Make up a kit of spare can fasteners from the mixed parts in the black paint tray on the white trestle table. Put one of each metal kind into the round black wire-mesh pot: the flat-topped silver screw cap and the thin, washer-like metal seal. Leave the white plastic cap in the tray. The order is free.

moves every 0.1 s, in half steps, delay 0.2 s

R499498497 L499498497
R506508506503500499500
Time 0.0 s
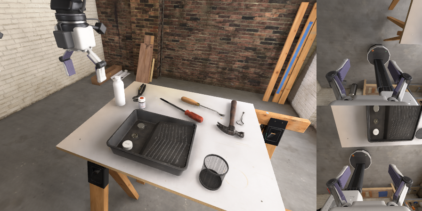C534 R449546352500600500594500466096e423475278 L332560393500600500594500467096e307477323

R515526520504500498492
R528548541507500497500
R538568557507500497483
R546580567509500497500
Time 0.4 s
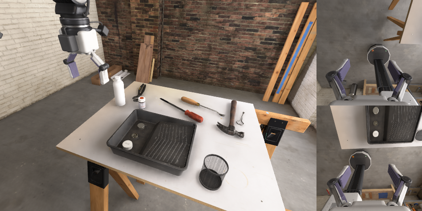C534 R452551356501600502594500466088e426478282 L332560393500600500594500467096e307477323

R548584571511500495488
R548582571512500496500
R547582570512500496489
R547582570513500495500
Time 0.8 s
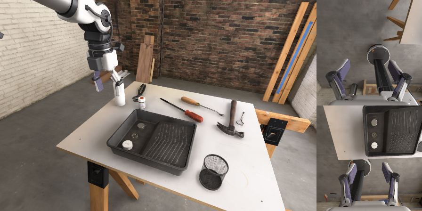C534 R462567370503600507594500467067e433489295 L333560393500600500594500467096e307477323

R548582571513500495494
R548584571513500495500
R550586570513500495500
R546590565512500496500
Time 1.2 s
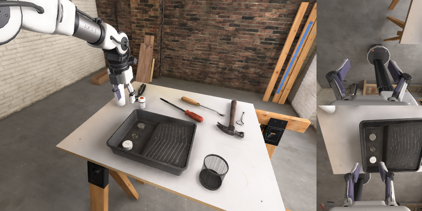C534 R471584385505599514594500467051e440506307 L332560393500600500594500467096e307477323

R540596556511500495500
R529604543511500495500
R519606532
R511594519507500497500
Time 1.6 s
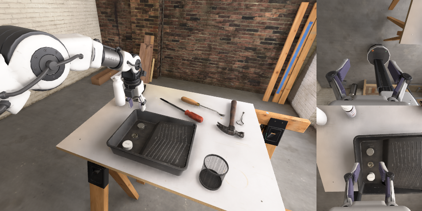C534 R479604397507598520594500467051e445526316 L333560393500600500594500467096e307477323

R504572508
R501542503
R498516499
hold
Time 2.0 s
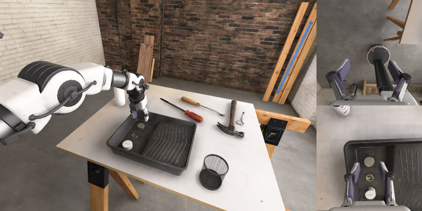C534 R481619400508597522594500467051e446539319 L332560393500600500594500467096e307477323

hold
R498498496
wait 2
R497498493
R496496492
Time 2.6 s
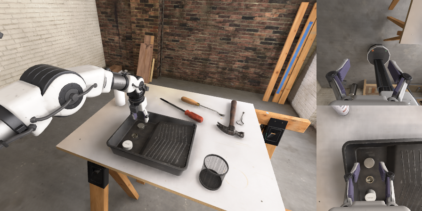C534 R481620400508597523594500467051e446539319 L332560393500600500594500467096e307477323

hold
hold
hold
R498518496
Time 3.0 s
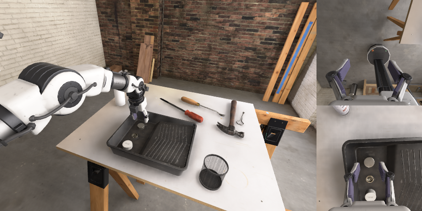C534 R481619400508597523594500467051e446538319 L332560393500600500594500467096e307477323

R496536495
R497544493
R498538496
R498528496
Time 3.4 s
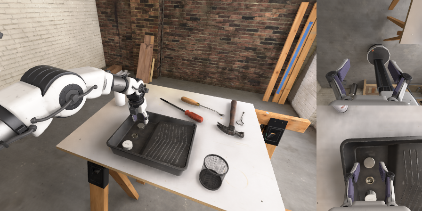C534 R481624400508597523594500467051e447542320 L332560393500600500594500467096e307477323

R498516496500500500478
R498508496
R498504496
R498500496
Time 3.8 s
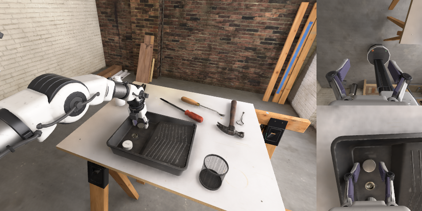C534 R481630399508597522594500467042e447546320 L332560393500600500594500467096e307477323

hold
R498500496500500500491
R498498496
R498486496
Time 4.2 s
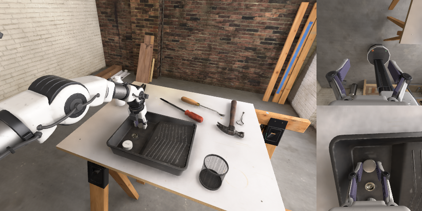C534 R481630399508597522594500467036e447546320 L332560393500600500594500467096e307477323

R498470496
R498446496
R496430495
R496426495
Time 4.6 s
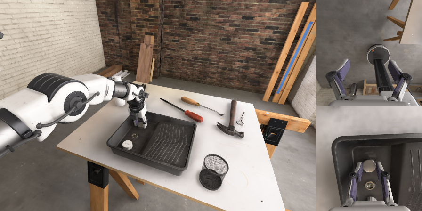C534 R481627400508597522594500467036e447542320 L332560393500600500594500467096e307477323

R497438493
R498464496
R499486497
hold
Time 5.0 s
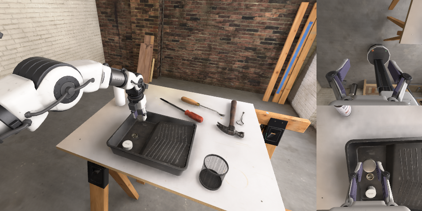C534 R480614399508597523594500467036e446534318 L332560393500600500594500467096e307477323

hold
hold
R510480482
R526464469
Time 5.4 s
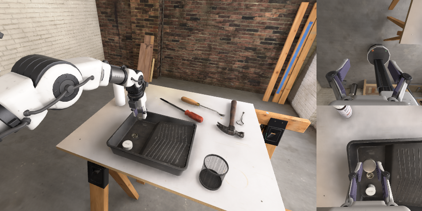C534 R481613399508597522594500467036e446534318 L332560393500600500594500467096e307477323

R544446453
R559442438500502500500
R570444429497506501500
R577456422496510502500
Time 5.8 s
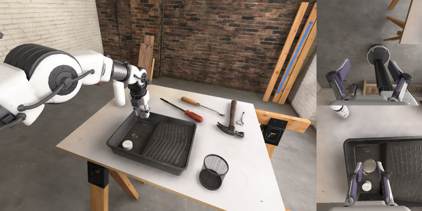C534 R487606393508597523594500467036e451524312 L332560393500600500594500467096e307477323

R579470418493512503500
R580482417493514503500
R583490416491518503500
R583494413491520503500
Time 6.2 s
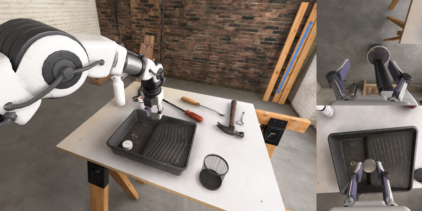C534 R502598378508598521592501461036e462517301 L332560393500600500594500467096e307477323

R583496413491518503500
R583496413492518502500
R581498415492518502500
R580498417492518502500
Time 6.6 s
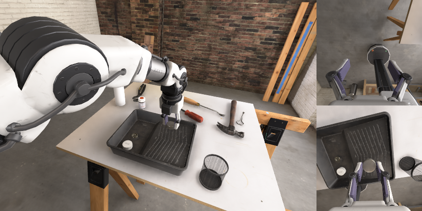C534 R519597362507599514587501450036e472518292 L333560393500600500594500467096e307477323

R583502416492518502500
R583504416493516503500
R580508417494512501500
R575510421496508499500
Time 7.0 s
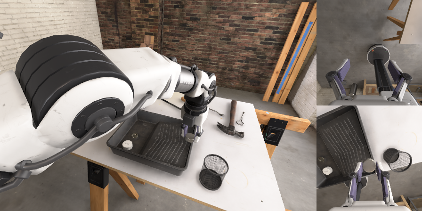C534 R536598346506599509580501440036e481524284 L333560393500600500594500467096e307477323

R560512437
R540510455498502499500
R518504476
R504500491
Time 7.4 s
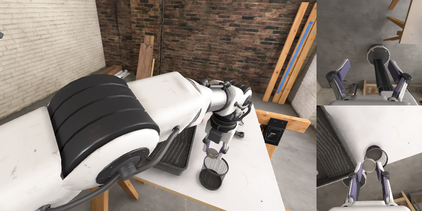C534 R551600332505600507577500436036e487531280 L333560393500600500594500467096e307477323

hold
hold
hold
hold
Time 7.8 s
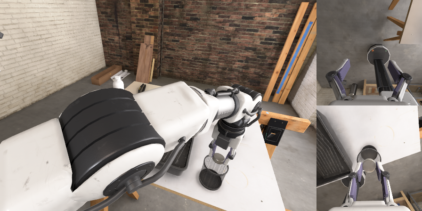C534 R553601331506600507577500436036e487532280 L333560393500600500594500467096e307477323

hold
R492496497
hold
hold
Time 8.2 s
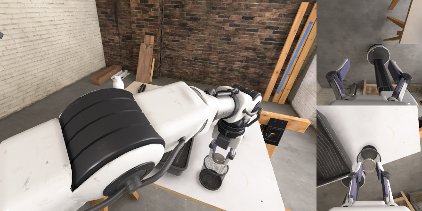C534 R553601331506600507577500436036e487532279 L333560393500600500594500467096e307477323

hold
hold
R497514498
R497530498
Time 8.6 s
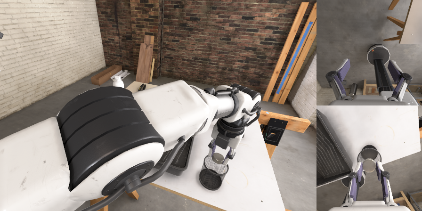C534 R552601331506600507577500436036e487532279 L333560393500600500594500467096e307477323

R497546501
R498552499
R497550501
R497542501500500500514
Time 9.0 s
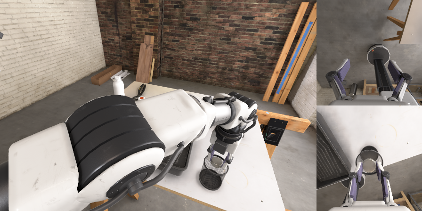C534 R553609331505600506577500436036e488537281 L333560393500600500594500467096e307477323

R496526499500500500503
R496510499
hold
R497500498
